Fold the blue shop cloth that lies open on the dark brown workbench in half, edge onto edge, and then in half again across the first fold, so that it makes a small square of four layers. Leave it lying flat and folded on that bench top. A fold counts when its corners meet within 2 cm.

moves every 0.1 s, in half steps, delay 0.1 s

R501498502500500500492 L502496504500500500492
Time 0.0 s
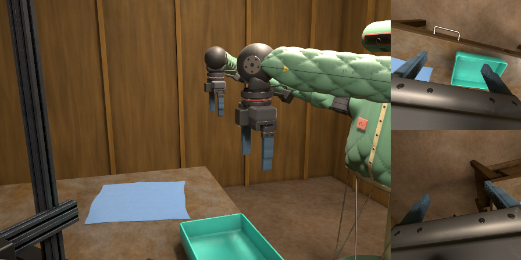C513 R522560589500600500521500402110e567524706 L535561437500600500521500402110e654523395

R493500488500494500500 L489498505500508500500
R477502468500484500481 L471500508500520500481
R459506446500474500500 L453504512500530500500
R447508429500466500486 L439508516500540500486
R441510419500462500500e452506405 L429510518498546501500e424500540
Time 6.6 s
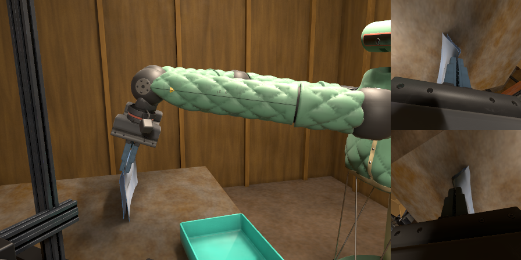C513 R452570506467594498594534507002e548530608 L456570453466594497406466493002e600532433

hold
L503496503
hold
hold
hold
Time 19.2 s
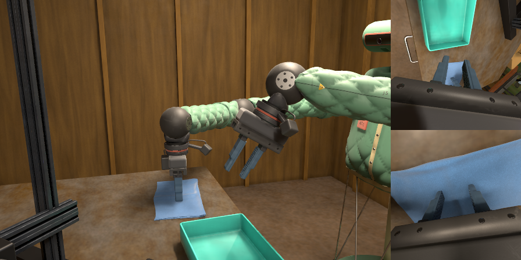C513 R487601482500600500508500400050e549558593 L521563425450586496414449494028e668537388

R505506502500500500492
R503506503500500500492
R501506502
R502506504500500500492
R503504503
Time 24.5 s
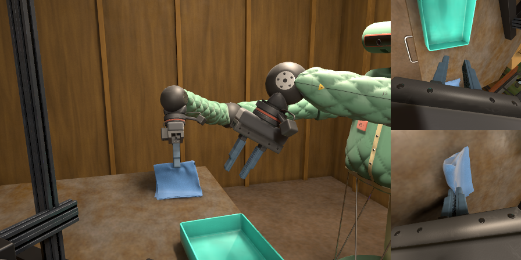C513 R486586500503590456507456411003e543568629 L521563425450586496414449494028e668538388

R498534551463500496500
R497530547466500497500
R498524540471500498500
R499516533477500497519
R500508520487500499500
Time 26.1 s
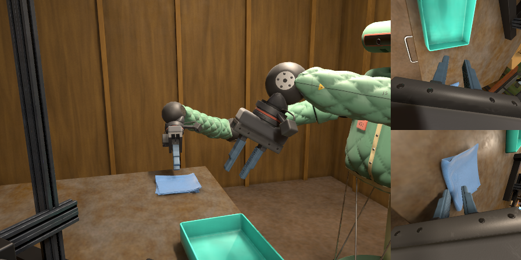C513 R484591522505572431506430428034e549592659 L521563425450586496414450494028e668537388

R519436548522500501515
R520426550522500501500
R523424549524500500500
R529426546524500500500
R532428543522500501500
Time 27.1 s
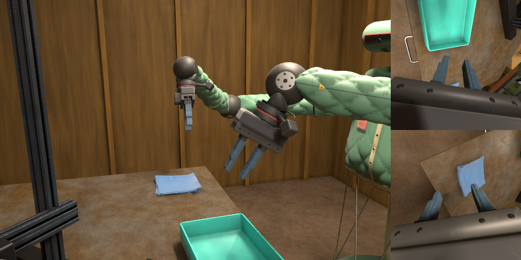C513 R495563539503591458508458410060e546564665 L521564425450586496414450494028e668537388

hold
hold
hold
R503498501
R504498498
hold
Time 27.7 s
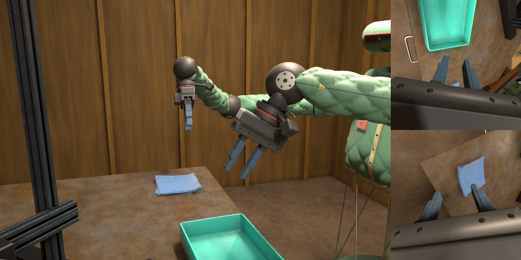C513 R495563539504591458508457410060e546564665 L521564425450586496414449494028e668537388

hold
R502496504
hold
R497498499500500500494 L494496511501500497500
R491504489 L476500530505500496500
R481512478497500499492e495508469 L456506550508502494497
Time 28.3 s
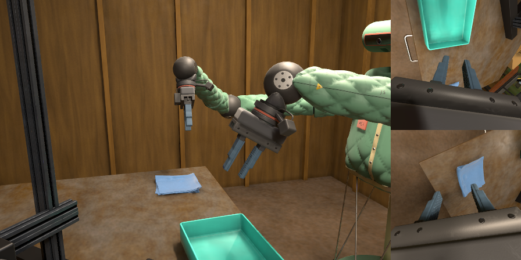C513 R495563538504591458508458410054e546564664 L520564426451587497413451493028e667537388

R474520470496500500492e495512463 L444510562511504491500
R471522464494500501500e493512459 L434510574513504490500
R471524463494502501492e493518455 L430512581513504490500
R471522463494502501500e494520450 L429514583515506489495
R470524461494500501492 L428514584515506489500
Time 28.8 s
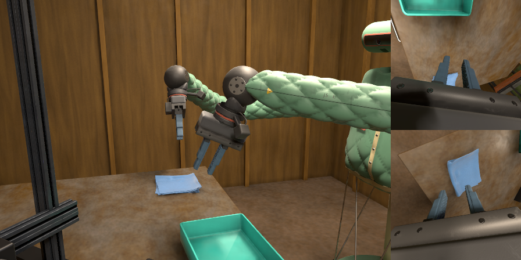C513 R487570528504589454507454412038e544566657 L502568445459591509409460491020e646535396

R471530463494500501500 L429522583515504489500
R472534462494500501492 L429524588515504489500e394516568
R473534464494502501500 L432528584515504489496e400520570
R478534464494500501492 L435530585515504489500e401528574
R479536466494500501500 L438538584515504489500e407530578
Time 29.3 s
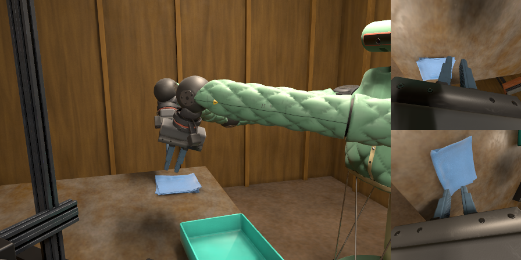C513 R478579517504586449506449414014e544571646 L482575467471593524404472490016e621536411

R482542469494502501494 L442548582515504489500e409536581
R485544471494502501500 L450554576515504489500
R491540474494500501500 L461558571514504492500
R496538480494500501500 L475558557512504493500
R500528489 L488548538508504494500
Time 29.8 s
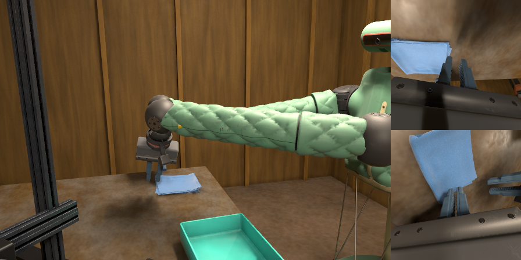C513 R474592509505583445506444417006e544577638 L468590487481591538402484491016e602545428

R502516495 L497532523505502496500
R504506498498500501504 L501514513
R503498501498500501504
R501496502500500500497
hold
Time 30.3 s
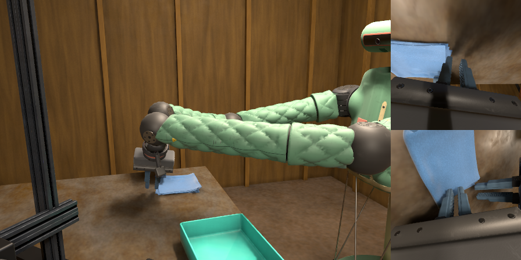C513 R474595507504582443506443418004e545581638 L467597491485590541401487492016e598551432

hold
hold
R502496504
hold
hold
R503496501
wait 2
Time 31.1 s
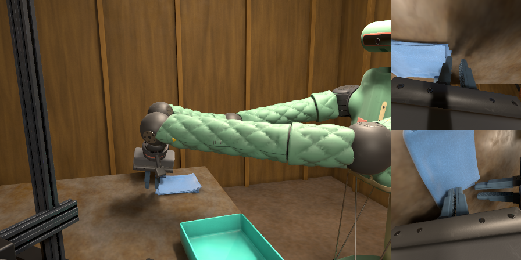C513 R474595507504582443506443418004e545581637 L467597491485590541401487492016e598551432

L503496501
Le486506517
hold
hold
hold
L501504506
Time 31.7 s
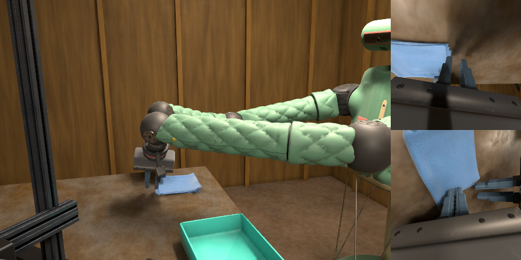C513 R474595507504582443506443418004e545580637 L467597491484590541401486492016e598550432

L502510510501500502500
L502512510
L502510505
L502506504
L503506501
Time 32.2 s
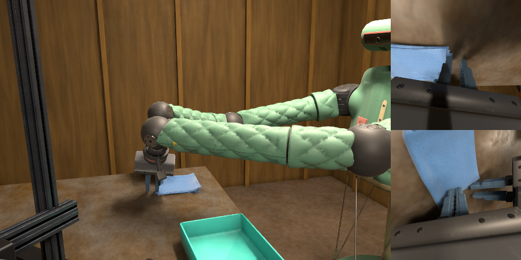C513 R474595507504582443506443418004e545580637 L467600492484590541401486492016e598552432

L501504502
L501502502
hold
hold
hold
R503508501498500501500
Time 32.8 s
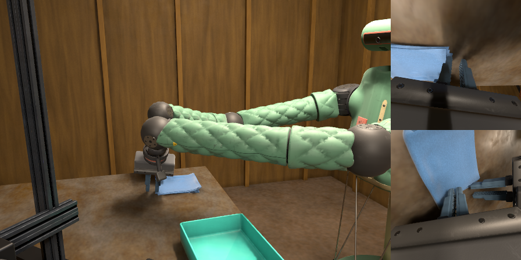C513 R474595507504582443506443418004e545580637 L467600492484590541401486492016e598552432

R502518499
R502516499 L502500504
R503506501
R501500506
R498498512
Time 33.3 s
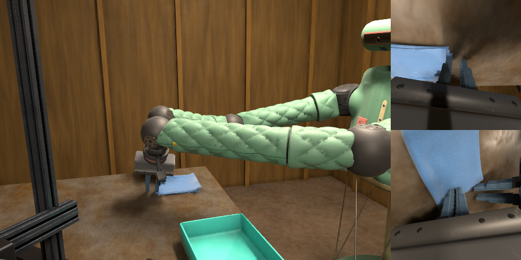C513 R474599507504582443506443418004e545582637 L467600492484590541401486492016e598552432

R499498513
R500498515
R497498514
R497498512
hold
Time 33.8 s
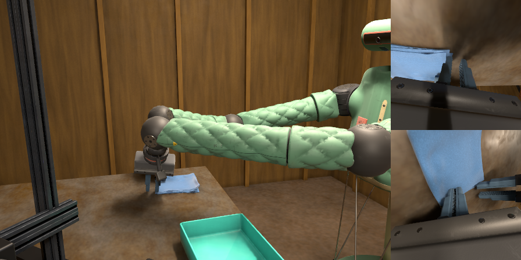C513 R473599510504582443506443418003e545583639 L467600492484590541401486492016e598552432

L503500501
hold
hold
R502486505500500500506 L497488499500500500504
R503472507500500500520 L493474494500500500514
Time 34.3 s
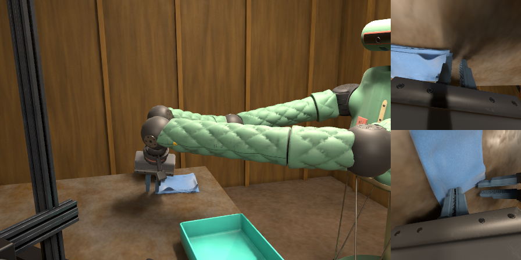C513 R473599510504582443506443418004e545583640 L467599492484590541401486492016e598552432

R508448518 L496450480
R514428533500500500520 L506428463498500501527e491474510
R522414551e497468532 L519414444
R528414564500500500508 L533412431500500500506
R529418572 L541420423
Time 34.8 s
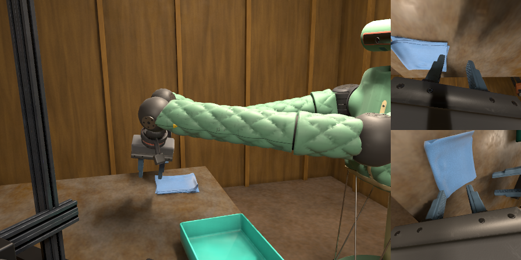C513 R476583519504582443506443418050e544577646 L469583481484590541401486492050e600545430

R529430572 L542430427
R526442565499498498500 L537440436e521482482
R521454554 L531452447
R514474531 L519472474
hold
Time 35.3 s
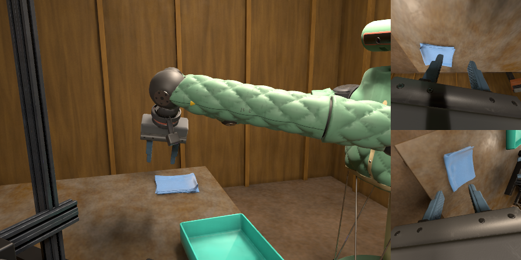C513 R483567535504582443506442419050e546572662 L478568464484590541401486492050e611539419

R501498502
hold
R504496498500500500497
R512502482507500501500
R520510461516500502495e489480450
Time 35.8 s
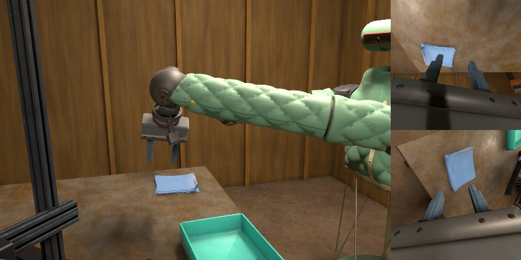C513 R483567535505582443506443418050e546572662 L478568464484590541401486492050e611539419

R526520440523500503500e485470430
R532526427529500502497 L503496501
R535532421531500502500
R537534419534500503500 L501494502
R538542422535500505500
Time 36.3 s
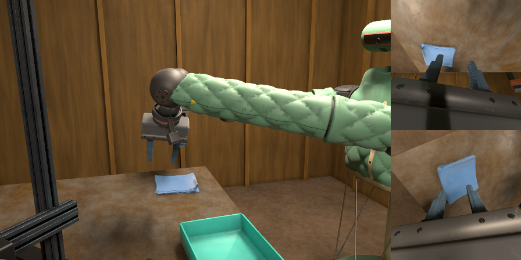C513 R491575516503594465507465407042e543564645 L478567464484590541401486492050e611539419

R537546425535500505500
R534554437532500503500e506488393
R529556452528500503497e508492414 L502496504
R522550475520500502500e508504438
R514540492516502502500
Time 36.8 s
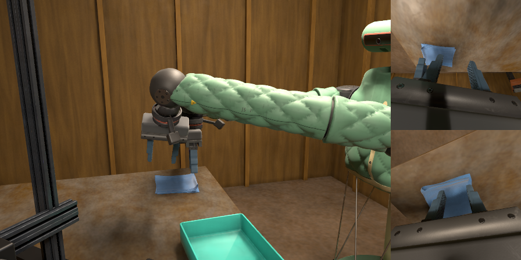C513 R499590499500600494508494400040e543558620 L478568464484590541401486492050e611539419

R508522499
R505508502503500501500 L503500503
L502496504
hold
hold
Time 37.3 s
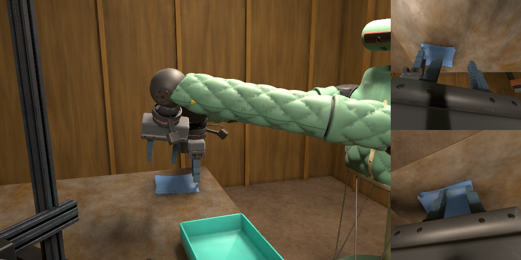C513 R500594498500600500508500400039e544559616 L478568464484590541401486492050e611538419

hold
R501496502 L501496502
hold
R500496504 L503496503
L503496503
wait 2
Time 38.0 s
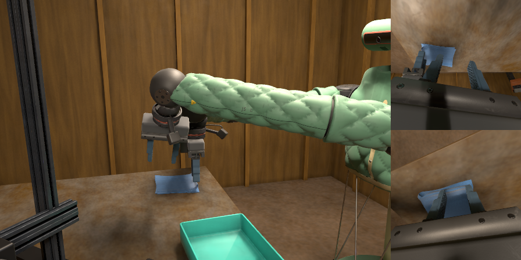C513 R500594498500600500507500400039e544559616 L478567464484590541401486492050e611538419

R505504502
R510516502
R513524501
R514524503
R511518504
R506514504
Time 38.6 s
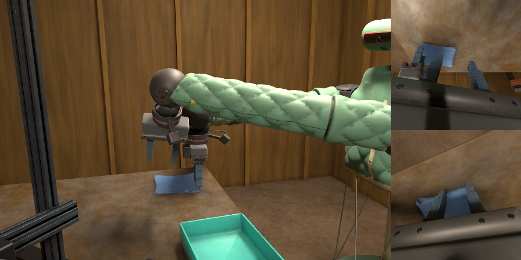C513 R502599498500600500508500400039e544562617 L478568464484590541401486492050e611538419

R503510501
R503510501
hold
R501508502501498497500
hold
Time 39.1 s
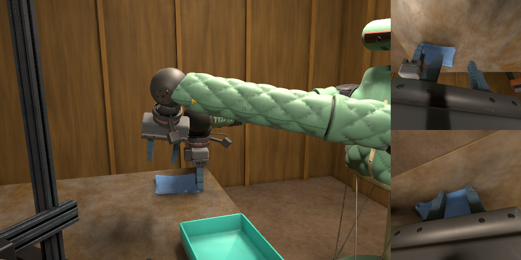C513 R503601498499600499507499400039e544564617 L479567464484590541401486492050e611538419

hold
L502496504
hold
hold
R502486504498500501504
R503470507496502500510
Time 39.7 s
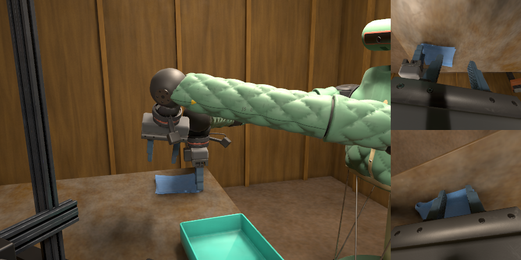C513 R503601498500600499508499400039e544564617 L478568464484590541401486492050e611538419

R504444520488502498500
R504420535484500498508
R504410559480500498500e495488570
R505414576475500498503
R503420592475500498500
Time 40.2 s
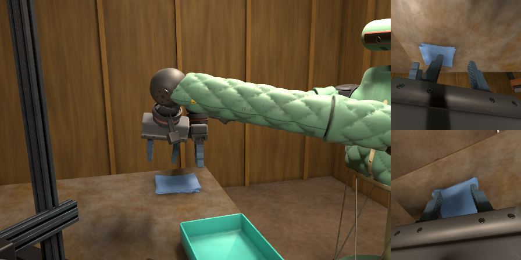C513 R503583508501599485507485401060e543561629 L479567464484590541401486492050e611538419

R503436592477500497500
R503446586479500496500
R504460568484498498500
R503480536491498500500 L503496501
R502492510497500499500
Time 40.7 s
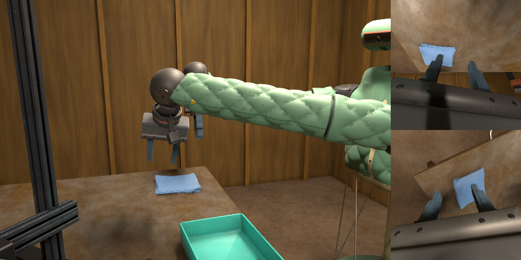C513 R504569528502594467508467406060e544563655 L478567464484590541401486492050e611538419

hold
hold
hold
R502496505
L503496503
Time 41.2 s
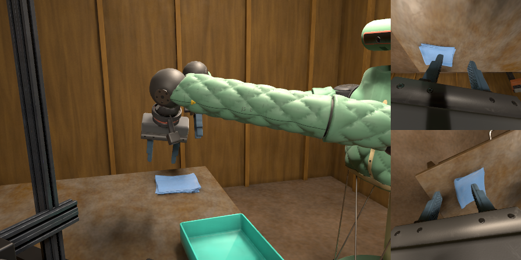C513 R504569529503594467507467406060e544564657 L478568464484590541401486492050e611538419

R504498505
hold
L501496502
hold
hold
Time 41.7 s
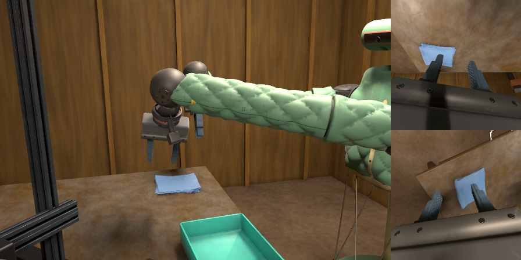C513 R504569529503594467507467406060e544564657 L478568464484590541401486492050e611538419

hold
hold
hold
hold
hold
